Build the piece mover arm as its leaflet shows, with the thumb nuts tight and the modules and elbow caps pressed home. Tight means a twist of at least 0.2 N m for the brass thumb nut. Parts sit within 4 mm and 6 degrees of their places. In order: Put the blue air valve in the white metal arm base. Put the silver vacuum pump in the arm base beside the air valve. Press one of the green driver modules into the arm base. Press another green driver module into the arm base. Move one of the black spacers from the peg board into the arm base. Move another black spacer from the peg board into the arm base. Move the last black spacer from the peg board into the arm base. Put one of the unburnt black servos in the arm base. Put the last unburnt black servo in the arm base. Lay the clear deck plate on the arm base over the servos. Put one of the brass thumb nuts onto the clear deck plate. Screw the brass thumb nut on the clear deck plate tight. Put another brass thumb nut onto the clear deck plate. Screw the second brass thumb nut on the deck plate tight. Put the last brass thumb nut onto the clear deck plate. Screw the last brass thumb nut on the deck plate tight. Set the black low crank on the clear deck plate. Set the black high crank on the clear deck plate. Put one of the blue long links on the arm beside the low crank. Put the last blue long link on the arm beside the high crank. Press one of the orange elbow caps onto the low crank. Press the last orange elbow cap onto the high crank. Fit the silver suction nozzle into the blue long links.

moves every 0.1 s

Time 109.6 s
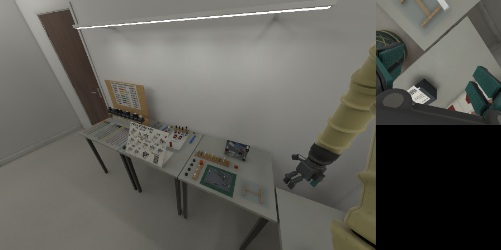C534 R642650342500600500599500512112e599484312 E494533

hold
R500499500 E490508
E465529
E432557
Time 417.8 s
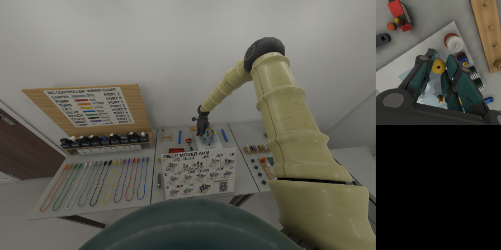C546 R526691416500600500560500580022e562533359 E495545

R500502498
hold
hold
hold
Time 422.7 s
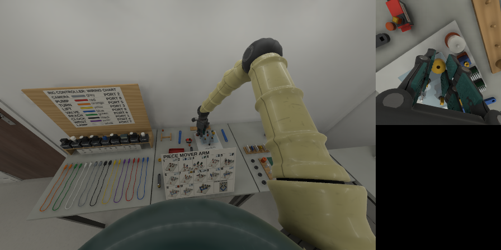C546 R526692416500600500561500579022e561533360 E495545

hold
R500501500
hold
hold
R500501500
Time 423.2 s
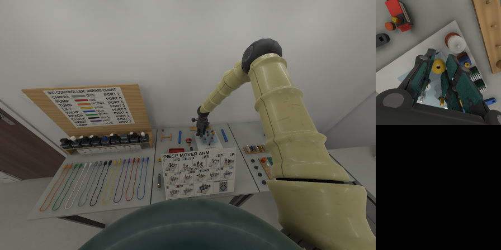C546 R526692416500600500561500579022e561534360 E495545

hold
hold
hold
R500501499
hold
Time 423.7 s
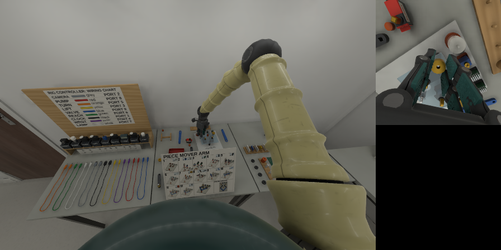C546 R526693416500600500561500579022e560534360 E495545

hold
R500500500
hold
hold
R500500499500503500500
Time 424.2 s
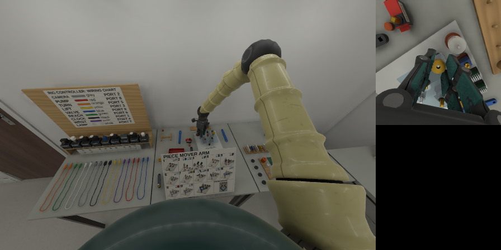C546 R526693416500600500562500579022e560534360 E495545

R500500499500510500500
R500501500500515500500
R500500500499517500500
R500501500500517500500
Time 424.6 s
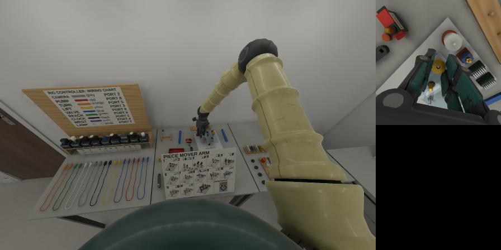C546 R526693416500600500576500565022e558534360 E495545

R500501500500516500500
R500501500500517500500
R500501500500517499500
R500501500500517499500
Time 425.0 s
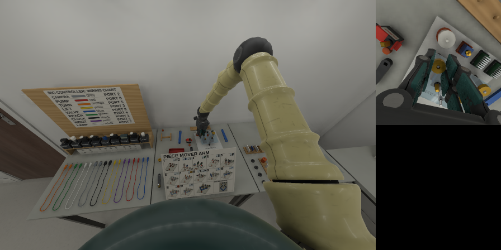C546 R526693416500600500591500541022e553533360 E495545

R500501500500517500500
R500501500500517500500
R500500500500517500500
R500500500500517500500
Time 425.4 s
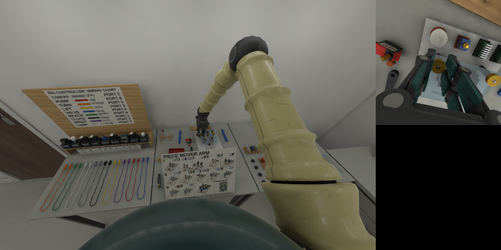C546 R526693416500600500599500516022e549532359 E495545

R500501499500516500500
R500501499500513500500
R500501499500507500500
hold
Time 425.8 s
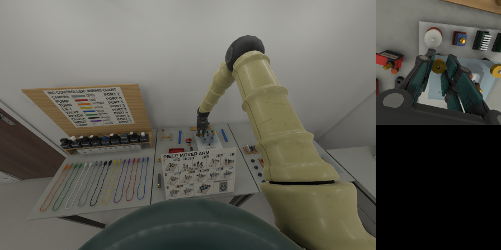C546 R526693416500600500600500500022e546532359 E495545

hold
R500500500
R500500500500499500515
R500500500500500500509
R500500500500500500500
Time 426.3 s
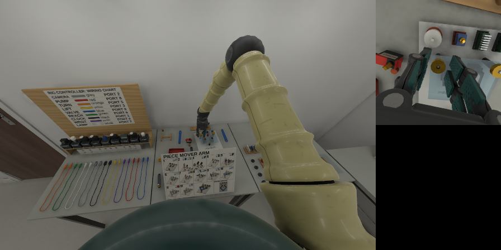C546 R526693416500600500600500500029e546532359 E495545

hold
hold
R500501500
R500502500
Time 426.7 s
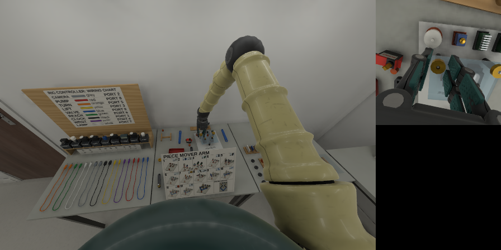C546 R526694416500600500600500501031e546532359 E495545

hold
hold
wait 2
R500500500500497500500
R500500500500483500500
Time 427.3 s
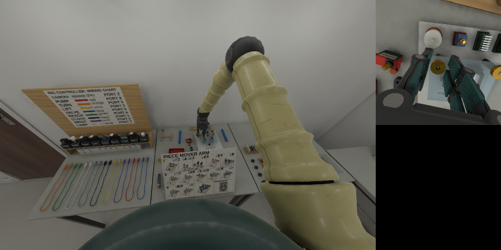C546 R526694416500600500600500501031e546532359 E495545

R500500500500468500500
R499499500500462500500
R500499500500461500500
R499500499500460500500
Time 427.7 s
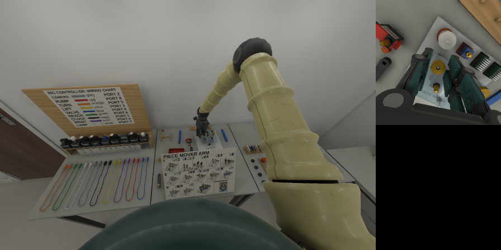C546 R526694416500600500588500547031e554534360 E495545

R500500499500463500500
R500500500500478500500
R499500500500493500500
hold
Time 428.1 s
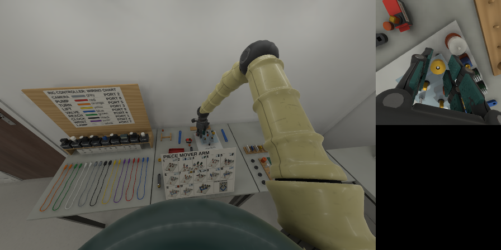C546 R526694416501600500560500580031e559535360 E495545

hold
R500500500500500500486
R501500500
hold
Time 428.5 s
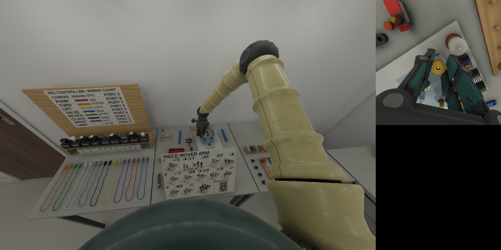C546 R526694416501600500560500580022e559535360 E495545

hold
hold
R500500500500501500492
hold
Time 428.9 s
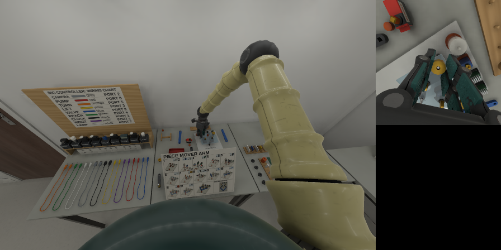C546 R526694416501600500561500579022e559535360 E495545

R500500500500500500500
hold
R501500500500509500500
R501500500500525500500
R500500500500536500500
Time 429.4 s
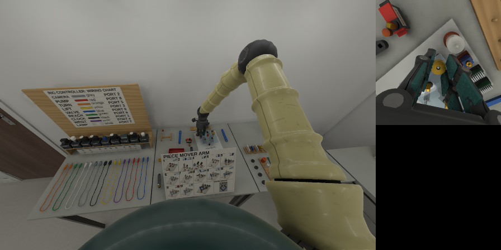C546 R526694416500600500574500568022e557534360 E495545

R500500500500539500500e481496499
R500500500500539500500
R500500500500539500500
R500500500500531500500
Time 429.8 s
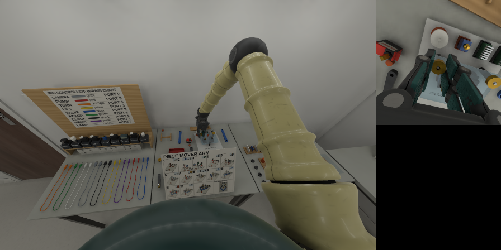C546 R526694416500600500599500514022e548533359 E495545

R500500500500514500500
hold
R500500500500500500500
hold
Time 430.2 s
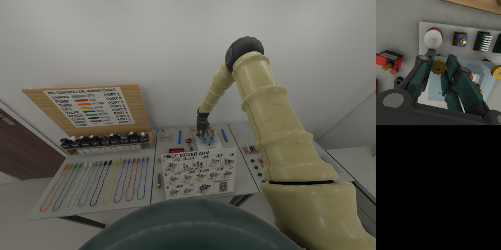C546 R526694416500600500600500501022e545532359 E495545

hold
R500500500500500500514
R500500500500500500509
hold
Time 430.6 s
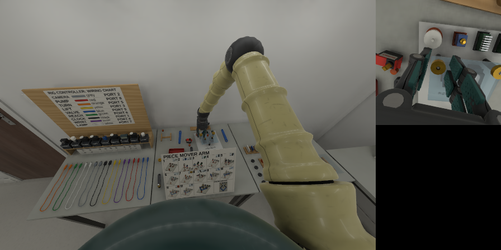C546 R526694416500600500600500501035e546532359 E495545

hold
R499499500500491500500
R499499500500475500500
R500500500500464500500
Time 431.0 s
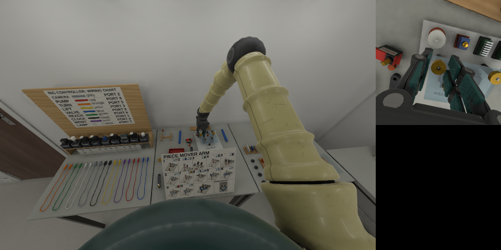C546 R526694416500600500598500519031e548533359 E495545

R501500500500461500500
R500500500500461500500e524505502
R500500499500461500500
R500500499500470500500
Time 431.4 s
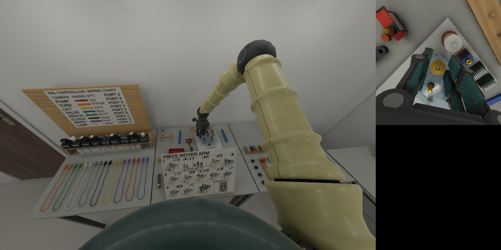C546 R526694416500600500570500571031e558535360 E495545

R500500500500486500500
hold
R499500499500500500500
R499500499500500500486
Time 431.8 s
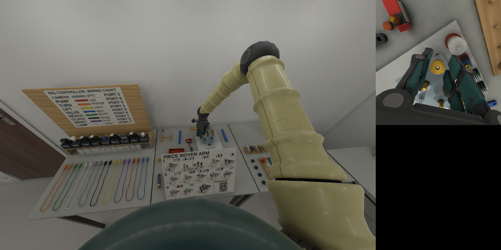C546 R526695416500600500560500580031e560536360 E495545

hold
hold
hold
hold
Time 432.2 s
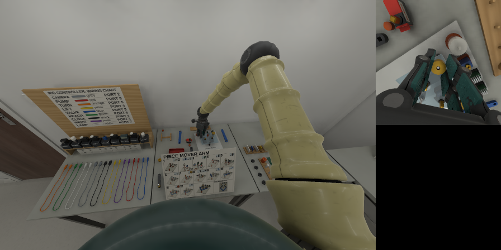C546 R526695416500600500560500580022e560536360 E495545

R500500500500500500492
hold
hold
R500500500500517500504
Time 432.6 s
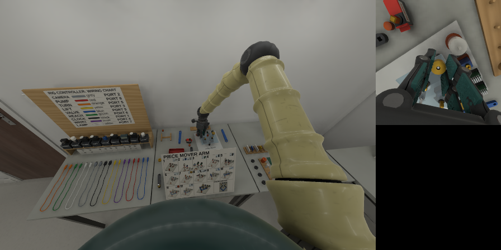C546 R526695416500600500563500578022e560536360 E495545

R500500500500534500500
R500500500500539500500
R500500500500540500500
R500499500500539499500
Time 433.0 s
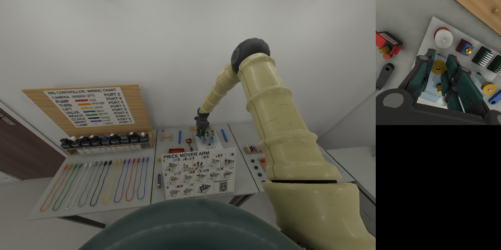C546 R526695416500600500596500528022e551534360 E495545

R500499500500536499500
R500499500500522500500
hold
R500499500500501500500
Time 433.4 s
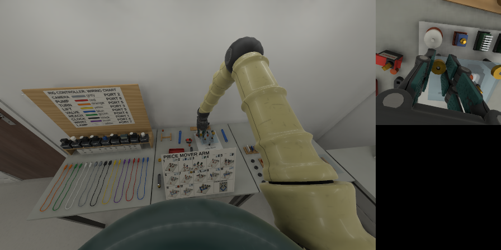C546 R526695416500600500600500501022e546533359 E495545

hold
hold
R500499500500500500514
R500499500500500500509
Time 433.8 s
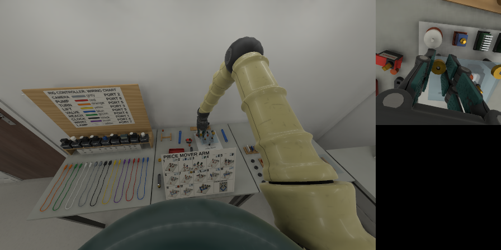C546 R526695416500600500600500501027e545533359 E495545

hold
hold
R500500500500491500500e507502500
R500500500500475500500
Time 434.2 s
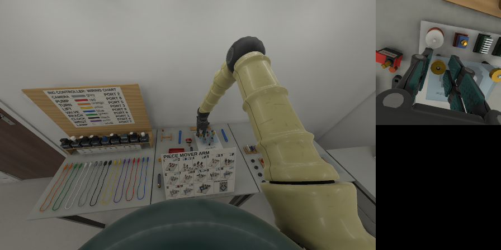C546 R526694416500600500599500512031e547532359 E495545

R500500499500464500500
R500500499500460500500
R499501499500460500500
R500500500500461500500
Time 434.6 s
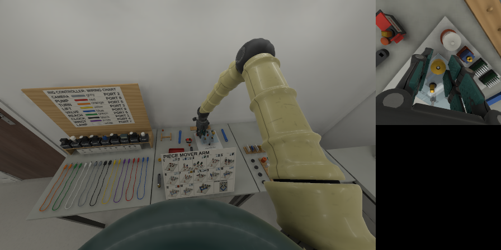C546 R526694416500600500575500566031e555534360 E495545

R500500500500470500500e519505502
R500500500500486500500
hold
hold
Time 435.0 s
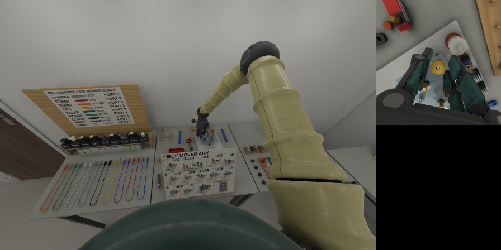C546 R526695416501600500560500580031e560536360 E495545

R499499500500500500486
hold
hold
hold
hold
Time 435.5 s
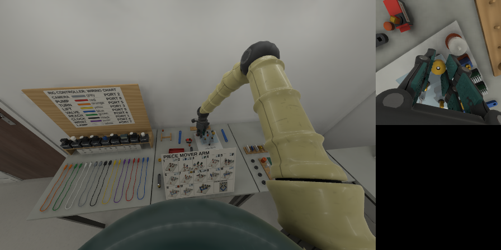C546 R526694416500600500560500580022e560536360 E495545

R500500500500501500492
hold
hold
R500500500500516500500
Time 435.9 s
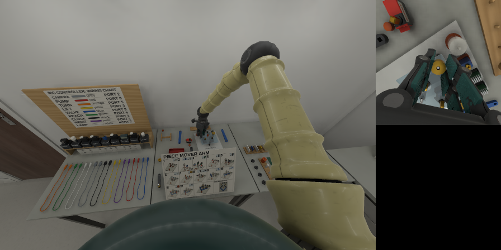C546 R526694416500600499563500577022e560536360 E495545

R500500500500533500500
R500500500500539500504
R500500500500540499500
R500500500500539499500
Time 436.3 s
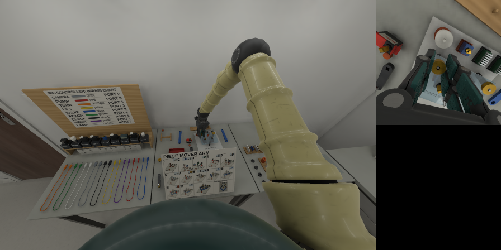C546 R526694416500600499593500536022e552534360 E495545

R500500500500536499500
R499500500500522499500
hold
R500500500500501500500
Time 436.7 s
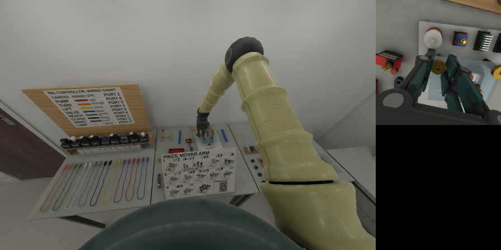C546 R526694416500600499600500501022e546533359 E495545

hold
hold
R499500500501500500514
R499500500501500500509
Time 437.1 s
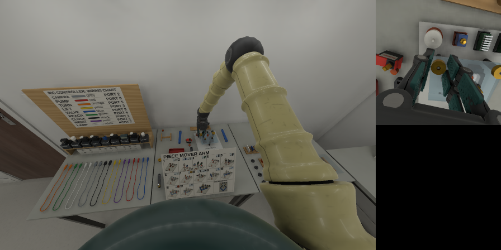C546 R526694416500600500600500501037e545533359 E495545

hold
hold
hold
hold
R500499500500491500500
